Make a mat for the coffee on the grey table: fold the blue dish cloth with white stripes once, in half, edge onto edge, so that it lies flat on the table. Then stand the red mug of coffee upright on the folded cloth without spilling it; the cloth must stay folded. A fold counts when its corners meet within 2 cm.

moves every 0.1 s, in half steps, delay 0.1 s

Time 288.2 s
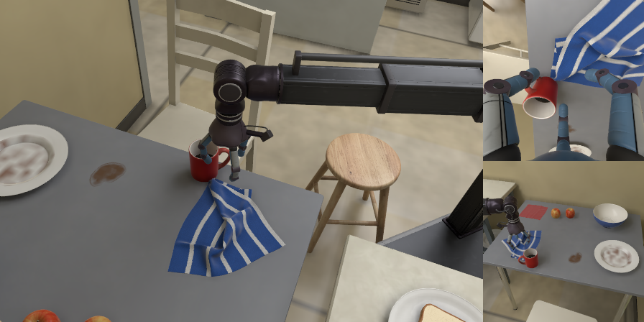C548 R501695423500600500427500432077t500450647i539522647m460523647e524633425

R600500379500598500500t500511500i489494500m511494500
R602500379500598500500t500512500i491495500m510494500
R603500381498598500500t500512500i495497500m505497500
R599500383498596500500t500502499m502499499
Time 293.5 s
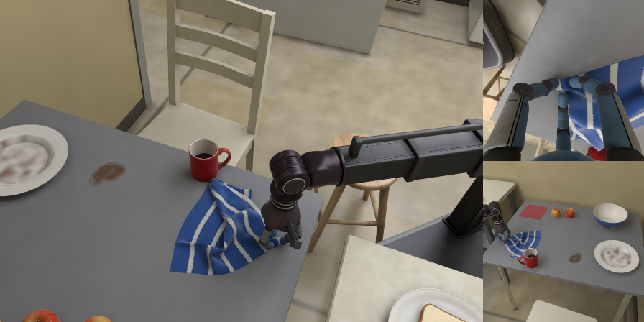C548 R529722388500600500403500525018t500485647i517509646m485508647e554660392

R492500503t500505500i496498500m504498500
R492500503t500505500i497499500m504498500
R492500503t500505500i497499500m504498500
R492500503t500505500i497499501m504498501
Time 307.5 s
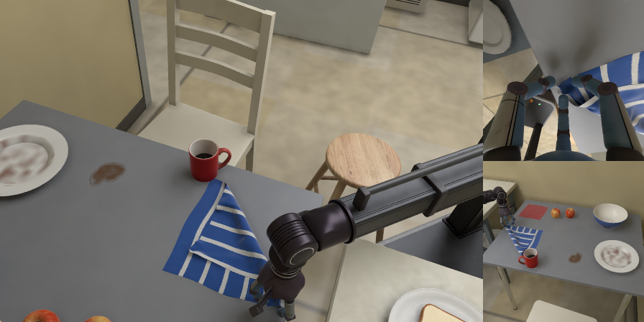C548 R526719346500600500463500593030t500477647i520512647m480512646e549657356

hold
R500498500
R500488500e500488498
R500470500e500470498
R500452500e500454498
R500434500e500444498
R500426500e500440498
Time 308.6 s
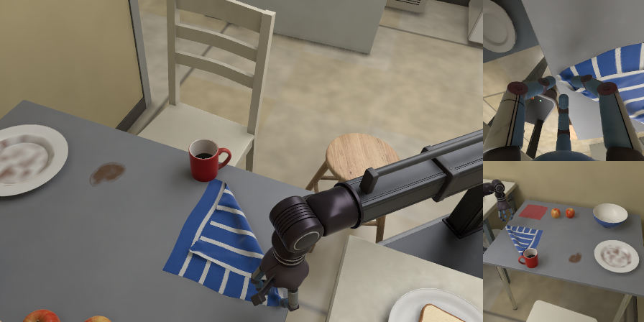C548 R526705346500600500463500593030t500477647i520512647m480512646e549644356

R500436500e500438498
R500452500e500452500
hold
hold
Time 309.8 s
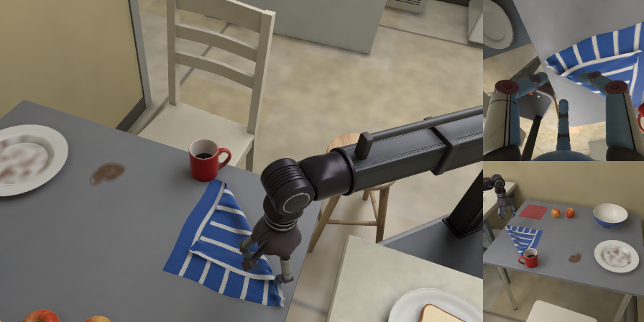C548 R521694358500600500464500593061t500461647i533519647m467519646e546633365

R442500635502502500500t500482500i516509500m484509500
R440500638502502500500t500484500i515509500m485508500
R440500638m490506500
R440500638500502500500i505503499
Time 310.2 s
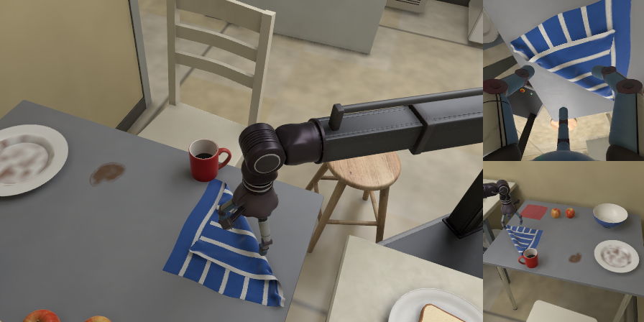C548 R512694380500600500465500594103t500440647i552530647m449529647e537633383

R442500637500502500500
R442500637500504500500
R442500637
R440500638
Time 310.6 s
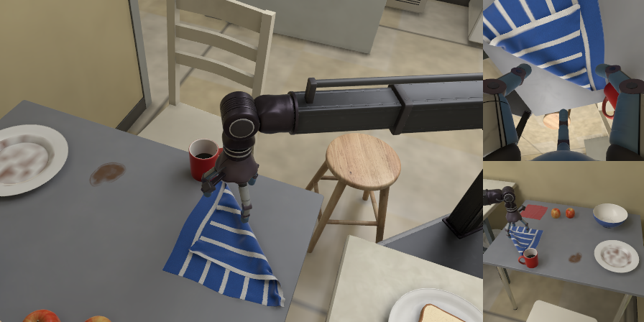C548 R502694401500600500466501594110t500437647i554531646m446532647e528633402

R440500638
R440500638502502500500
R442500637
R444500633
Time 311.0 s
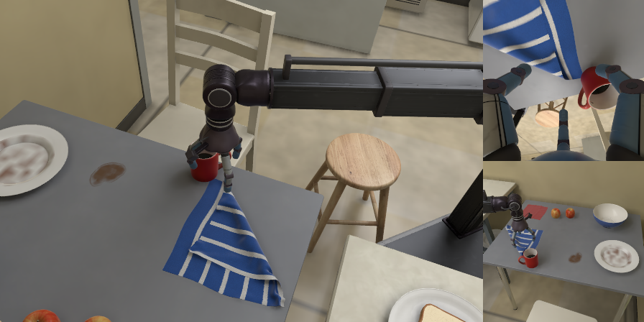C548 R493694423500600500467500594110t500437647i554531646m445532647e519633421

R451500616500502502500
R460500592
R476500558
R486500530
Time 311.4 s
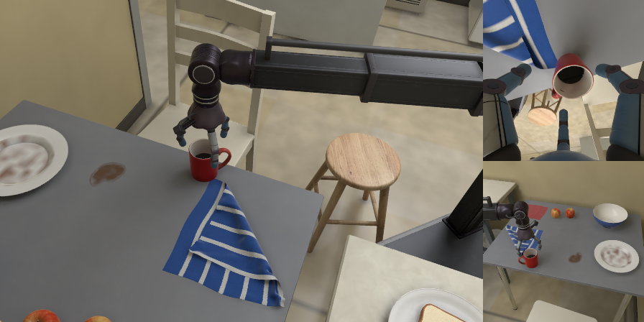C548 R485694440500600500468500595110t500437647i554531646m445532647e511633437

hold
R499500504
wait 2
R500504500
R500518500e498518498
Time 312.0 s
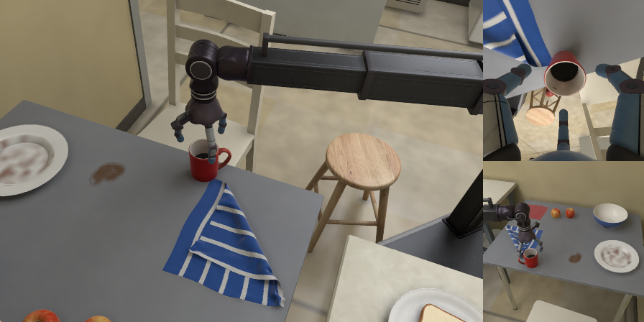C548 R484694443500600500468500595110t500437647i554531646m445532647e509633441

R500536500e498536498
R500554500e498550498
R500564500e498558498
R500564500e498562500
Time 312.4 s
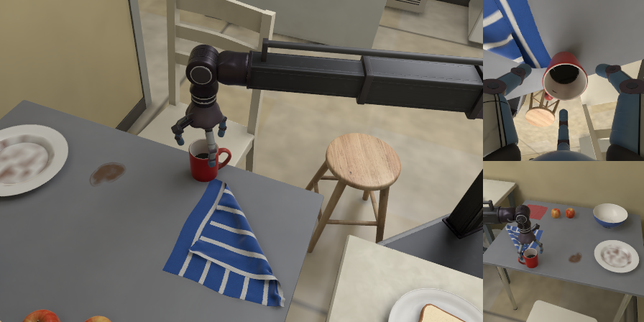C548 R484699443500600500468500595110t500437647i554531646m445532647e509637441

R500554500e498554500
hold
hold
hold
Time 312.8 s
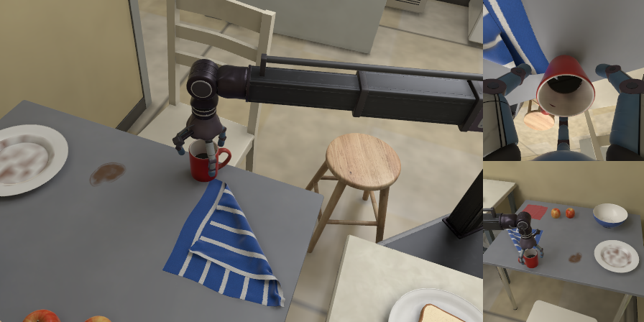C548 R484707443500600500468500595110t500437647i554531646m445532647e509646441

hold
Rt500504500i497498500m502499500
Rt500510500i492495500m507496500
Rt500513500i489494500m510494500
Rt500509500i489494500m510494500
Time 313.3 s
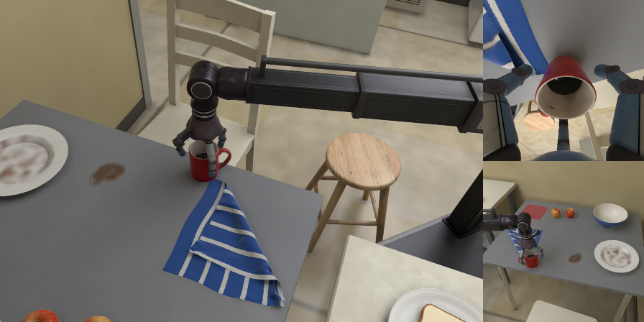C548 R484708443500600500468500595103t500441647i552530646m448530647e509646441

Rt500505500i489494500m510494500
Rt500503500i489494500m510494500
Rt500504500i500500501m510494500
Rt500507500i502501500
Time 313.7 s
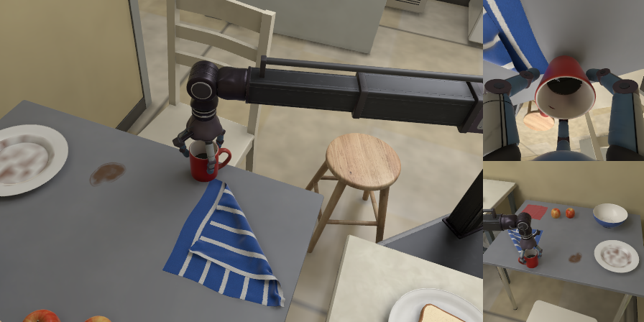C548 R484708443500600500468500595079t500451647i540523647m460523647e509646441

Rt500512500m499501500
Rt500505500i499500500m501500500
Rt500505499i489494499m511494498
Rt500509497i479488496m522487494
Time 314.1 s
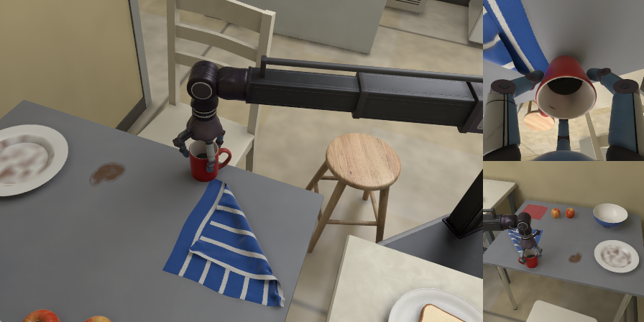C548 R484708443500600500468500595075t500458647i542525647m461523647e509646440

Rt500515496i474485493m527484491
Rt500516496i474487493
Ri475489493m526487491
hold
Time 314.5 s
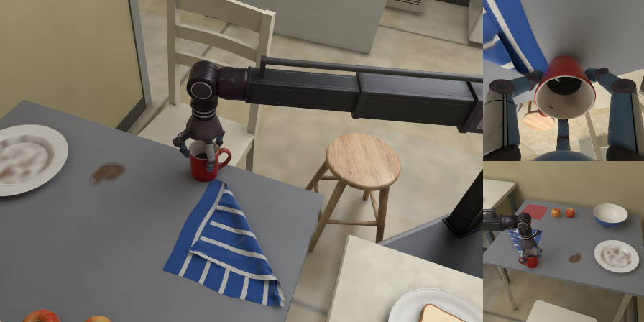C548 R484708443500600500468500595071t500457647i540522647m463521647e509646441

hold
Ri475489493m525487492
hold
hold
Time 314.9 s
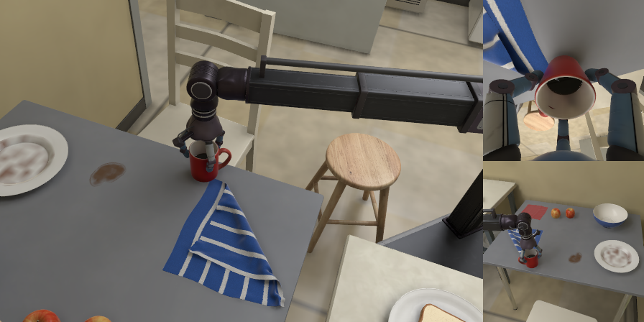C548 R484708443500600500468500595071t500457646i540522647m463521647e509646441

hold
hold
Ri474490493
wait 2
R500496500
R500482500e498484498
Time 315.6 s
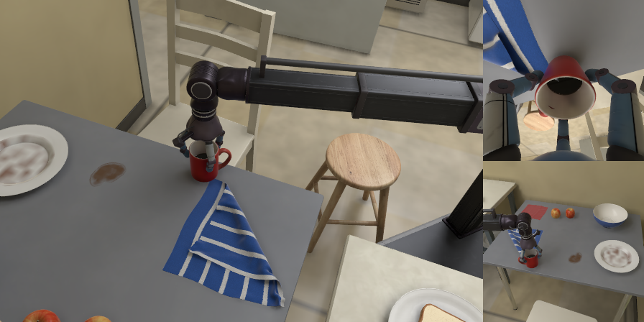C548 R484708443500600500468500595071t500457646i540523647m463521647e509646441

R500468500e498468498
R500460500i474490493m526488492e498460498
R502462500e498466498
Re498478498
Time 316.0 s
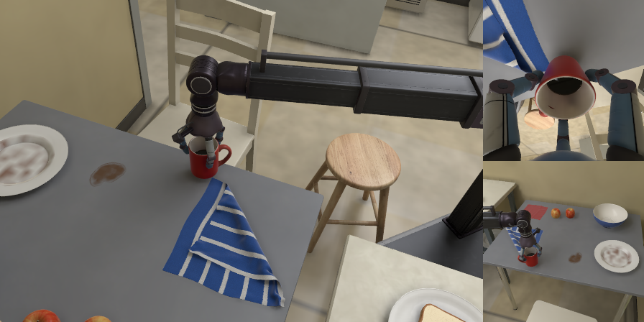C548 R484703443500600500468500595071t500457646i540523647m463521647e509641440

hold
R500496500
hold
hold
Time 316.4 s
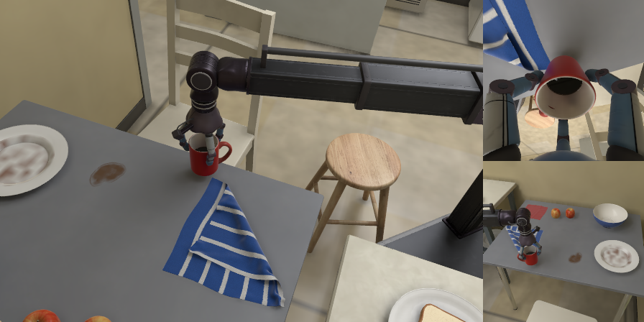C548 R484701443500600500468500595071t500457646i540523647m463521647e509640440

R499498496500496500500
R499498492500488500500i474491493m526489492
R496498486500478500500
R496500482500468500500
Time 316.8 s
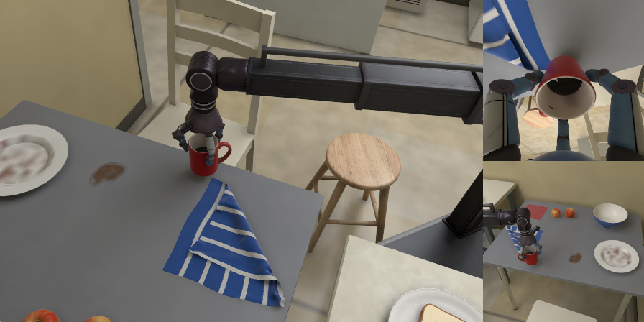C548 R484701442500600500465500594071t500458646i540523647m463521647e509640440

R493500477500458500500
R492500471500450500500
R491498467500446500500
R491498467500444500500
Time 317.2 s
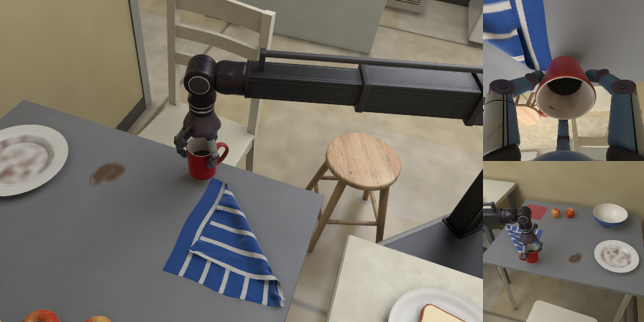C548 R483701438500600500442500581071t500458646i539523647m462521647e508640436

R491498467500442500500i474491493m527490492
R491500467500442500500
R491500467500442500500
R491500467500442500500
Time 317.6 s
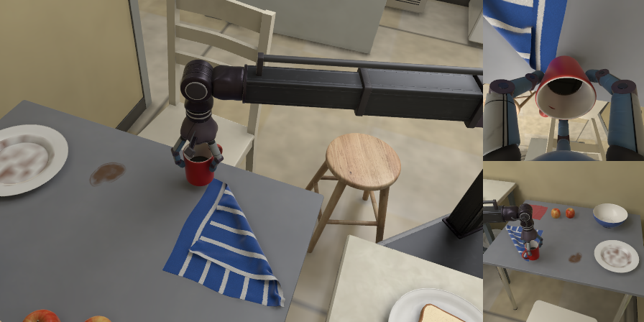C548 R481701433500600500419500559071t500458646i539524647m463522647e507640432

R491500465500442500500
R491498465500442500500
R491498465500440500500
R491498467500442500500
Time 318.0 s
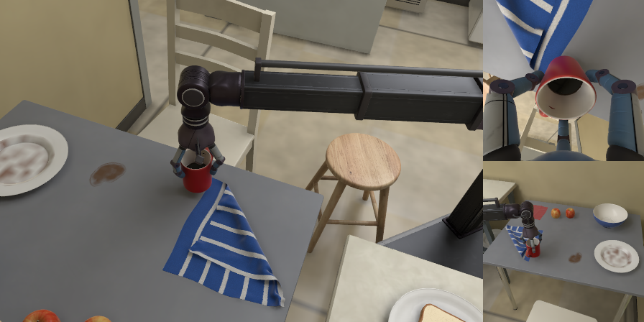C548 R480701427500600500405500531071t500458646i539524647m463522647e505640427

R489500467500442500500
R489500467500442500500
R491500465500442500500t500514497
R491500465500442500500
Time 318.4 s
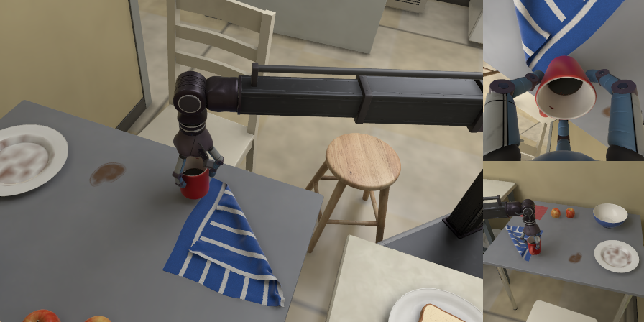C548 R478701422500600500400500499071t500458646i539524647m463522647e503640422

R491498467500442500500
R491498467500442500500
R491498467500442500500
R491500467500442500500
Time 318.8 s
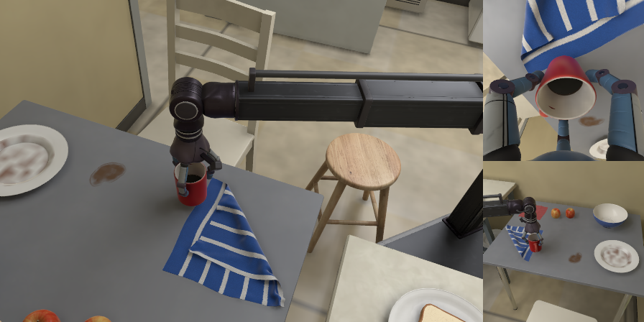C548 R477701417500600500404500472071t500458646i539524647m463522647e502640419

R492500469500446500500
R492500475500454500500
R495498480500464500500
R496498484500474500500
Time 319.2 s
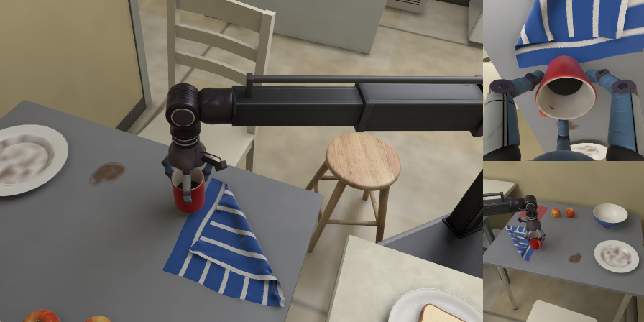C548 R476702413500600500416500446071t500458646i539524647m463522647e501640414

R497498490500484500500
Rt500513497i474491493m528490491
R500500498
hold
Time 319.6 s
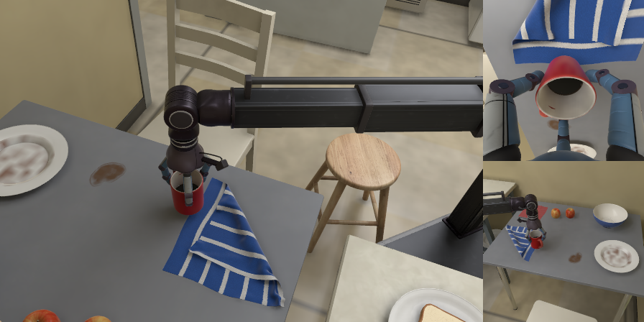C548 R475701411500600500421500438071t500458646i539524647m463522647e500640413

hold
R500504500e502508498
R500514500e502516500
R500522500e502526500
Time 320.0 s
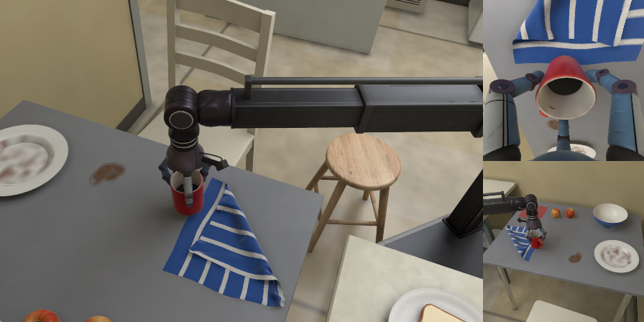C548 R475702411500600500421500438071t500458646i540524647m463522647e500640412

R502524500e502526500
Re502518500
hold
hold
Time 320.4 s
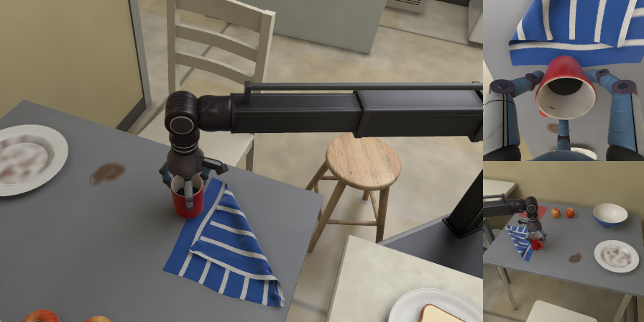C548 R475705411500600500421500438071t500458646i540524647m463522647e500643412

hold
hold
hold
R500500500t499512497i473492493m528491491
R500502500
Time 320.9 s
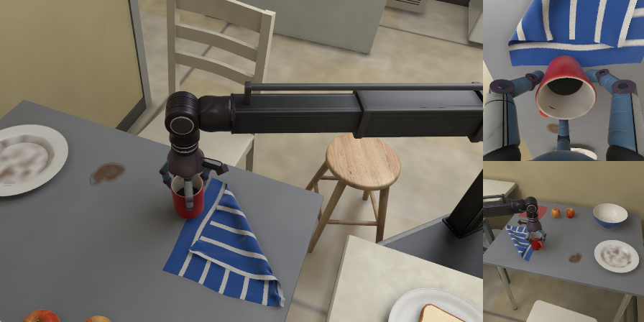C548 R475705411500600500421500438071t500458646i540524647m463522647e500643412

R500504500
R500506500
R500508500e502512500
R500510500e502512500
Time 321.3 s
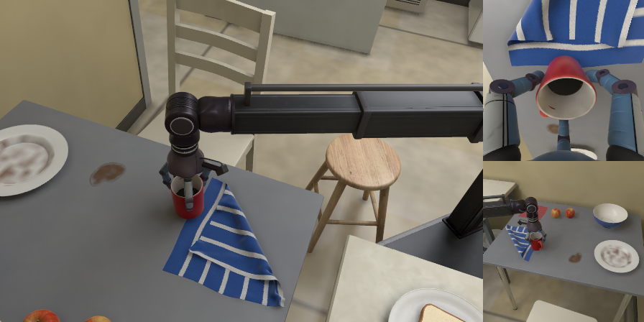C548 R475706411500600500421500438071t500458646i539524647m463522647e500644412

R500510500e502514500
R500512500e502514500
R500512500e502516500
R500512500e502516500
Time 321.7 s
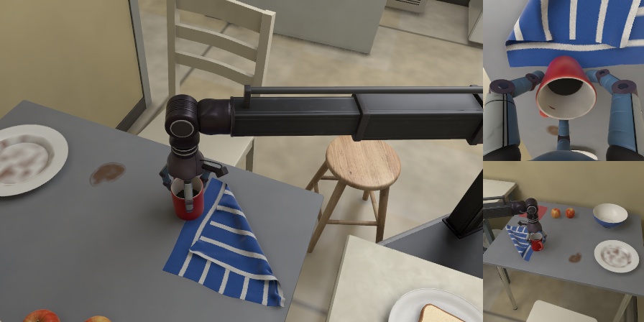C548 R475707411500600500421500438071t500458646i539524647m463522647e500646412

R500496500e500500500
Rt499511498e500496498
hold
hold
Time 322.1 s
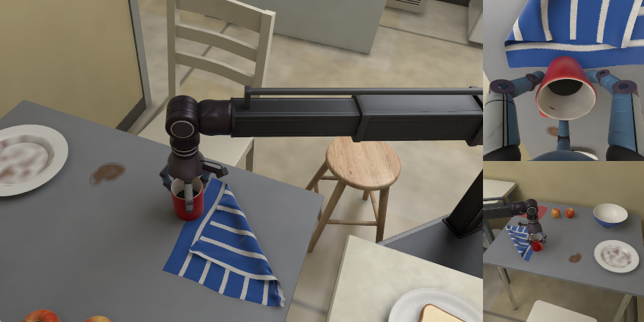C548 R475708411500600499421500438071t500459646i539525646m462523647e500646413

hold
Rt499510498i476490494m527489492
R500502500t500505499i488496498m514496497
Rt500499500i500500501m500500501
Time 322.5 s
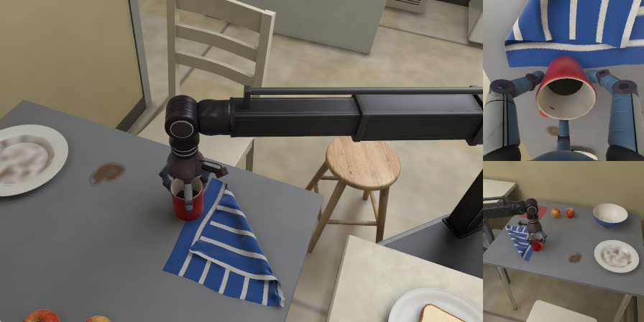C548 R475708411500600500421500438071t500458646i539524646m462522647e500646412

Ri500501500m499501500
Rt500498500i501501500m499501500
Rt500498500i501501500m499501500
Rt500497500i503502500m498501500
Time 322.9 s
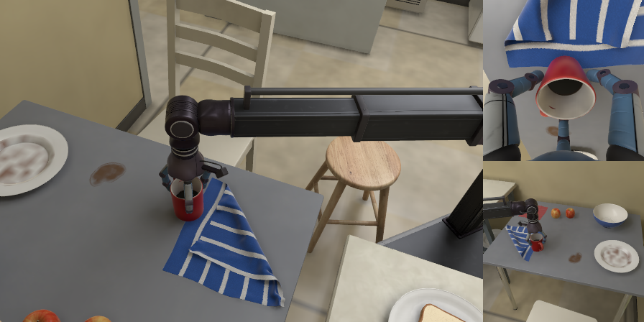C548 R475708411500600500421500438076t500457646i541525647m460524647e500646412

Rt500490500i507504500m493504499
Rt500485500i512506500m489506499
Rt500484500i513506500m488507500
Rt500490500i508503500
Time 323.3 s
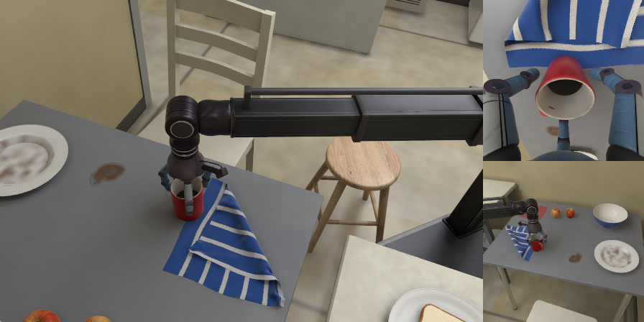C548 R475708411500600500421500438097t500444646i550530647m452528647e500646412

Ri503501500
hold
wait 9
R500498500
R500488500e500488500
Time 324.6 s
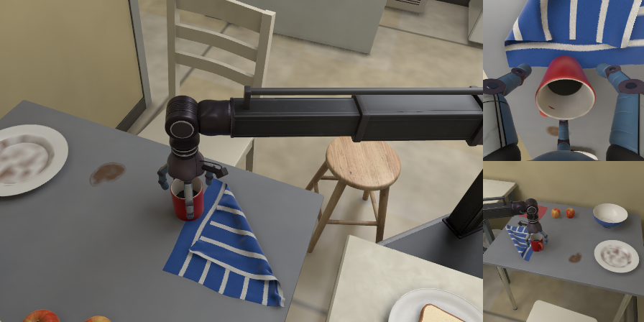C548 R475708411500600500421500438110t500437646i555532647m446532647e500646412

R500472500e500472500
R500452500e500456500
R500438500e500446500
R500434500e500440500
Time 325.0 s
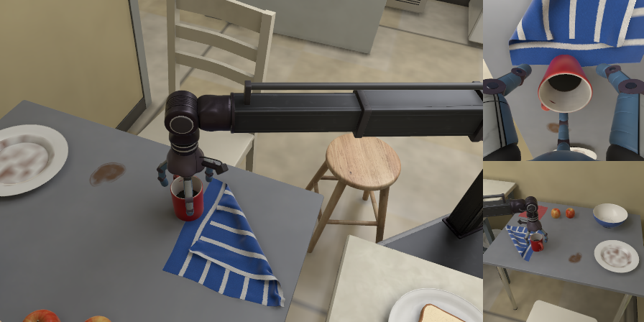C548 R475703411500600500421500438110t500437646i555532647m446532647e500643412

R500440500e500440500
R500454500e500454500
hold
hold
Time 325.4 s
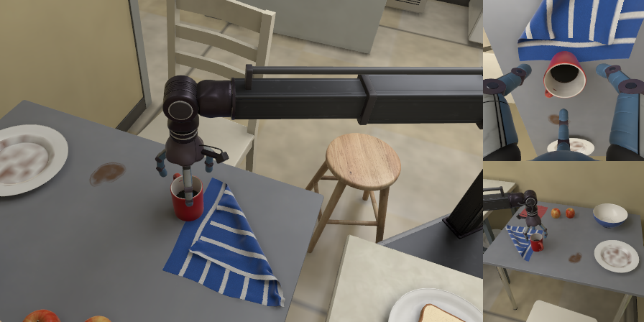C548 R475695411500600500421500438110t500437646i555532647m446532647e500634412

hold
hold
R504500485500490500500t500506500i499499499m501499499
R508500469500478500500t500512500i494496499m506496499
R512500444500462500500t500513500i490494500m510494500
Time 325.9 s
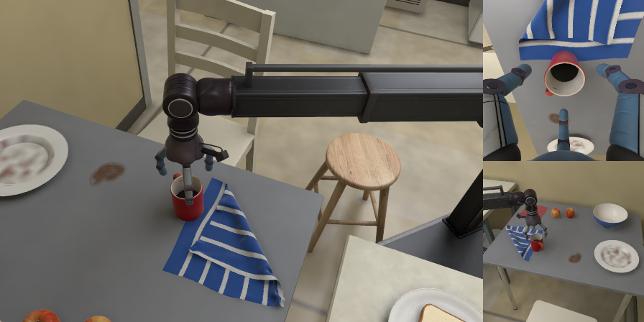C548 R475694410500600500423500437106t500440647i554531647m447531647e500632411

R516500425500448500500t500508500i489494500m511494500
R516500413500438500500i489494500m511494500
R517500407500434500500t500502500i490494500m510494500
R519500404500434500500t500503500i490494500m510494500
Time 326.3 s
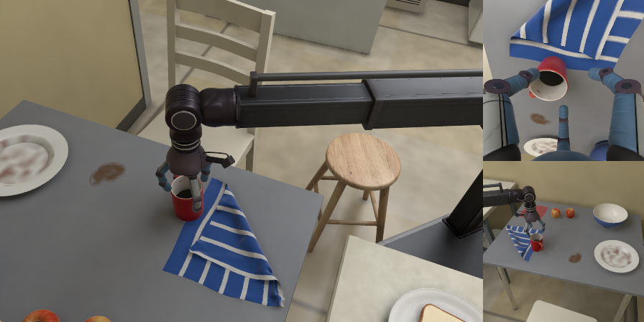C548 R477694401500600500439500421083t500450647i543525646m458525646e502632403

R519500406500436500500t500508500i490494500m510494500
R517500417500444500500t500512500i490494500m510494500
R513500434500454500500t500512500i490494500m510494500
R508500458t500512500i490494500m510494500
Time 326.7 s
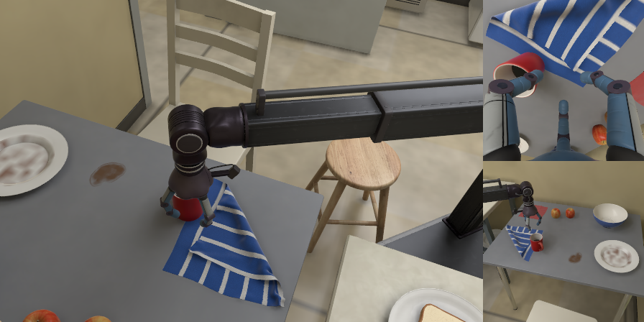C548 R481694385500600500473500404056t500461647i530517647m471517647e505632388

Rt500512500i496497500m504497500
R501500492500494500500t500510500i496497500m504498500
Rt500505500i497498500m502499500
Rt500501499i497498499m503498499
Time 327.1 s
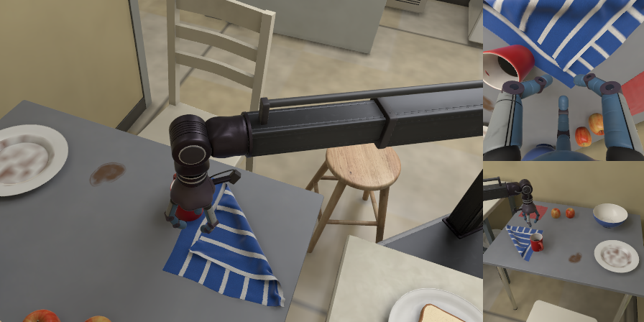C548 R481694381500600500482500402037t500473647i523513647m477513647e506632385

Rt500505498i491495497m509495497
R500502500t500503499i497499499m503498499
R500510500t500506498i493497497m506496497e502510502
R500524500t500498502i504502502m496502502e502524502
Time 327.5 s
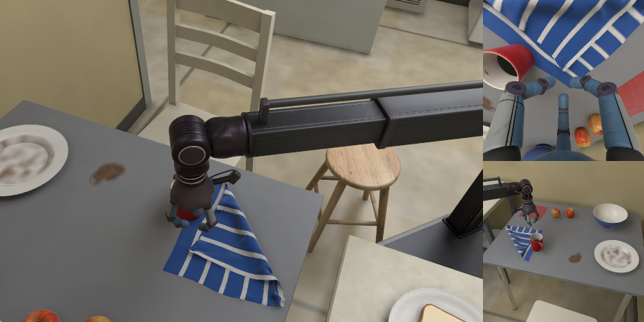C548 R481694381500600500483500402024t500478645i517510645m484510645e506633385

R500544500t500497502e502540502
R500560500m495503502e502552502
R500574500t500499500e502560502
R500574500i501501500e502562502
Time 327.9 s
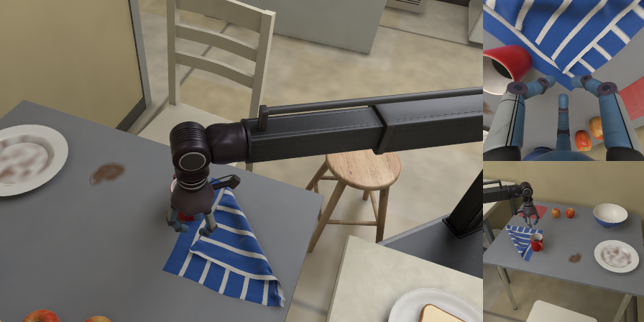C548 R481699381500600500483500402030t500476647i520511647m480511646e506638385

R500574500e502562502
R500574500e500562502
R500564500e500562502
R500548500e500550502
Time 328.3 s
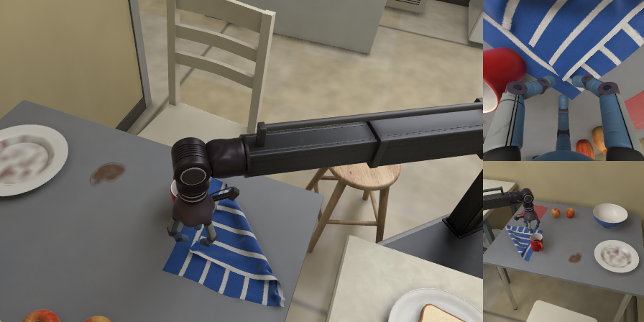C548 R481709381500600500483500402032t500476646i521512647m479512646e506648385

hold
hold
hold
hold
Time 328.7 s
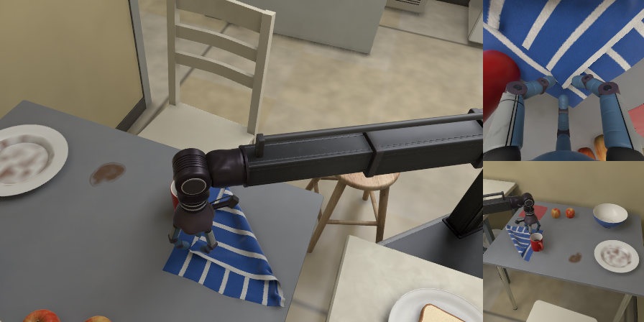C548 R481715381500600500483500402032t500476646i521512647m479512646e506654385

R495500497
R491500493
hold
hold
R498500498
